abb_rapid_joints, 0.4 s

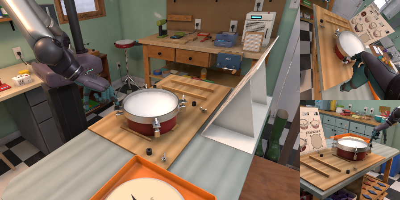R joints 59 36 47 110 19 35 -92, 479 -44 116, 1 0 -100, 55 84 0, 65, tips 15 -6 124, 18 101 125, 5 48 98, -10 40 66, -21 39 59. Torso joints 755. Base. Camera 1039 -318 469, -64 58 -50, 69 72 -5
MoveAbsJ [58.8,35.7,46.5,110.4,19.2,35.5,-92.4], vmax, fine, tool0;
g_MoveTo 65.1;
Set_thumb [15.0,-5.7,124.3];
Set_index [17.7,101.3,125.3];
Set_middle [5.1,47.5,97.9];
Set_ring [-9.7,40.0,65.9];
Set_little [-21.3,39.0,59.3];
Set_torso [754.6];
Set_base [0.0,0.0,0.0];

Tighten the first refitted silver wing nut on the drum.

MoveAbsJ [58.8,35.7,46.5,110.5,19.2,35.5,-92.4], vmax, fine, tool0;
g_MoveTo 96.0;
Set_thumb [15.0,-11.9,123.4];
Set_index [23.4,106.3,124.0];
Set_middle [6.2,104.5,125.3];
Set_ring [-9.8,40.0,65.7];
Set_little [-20.9,38.9,59.3];
Set_base [0.1,0.0,0.0];
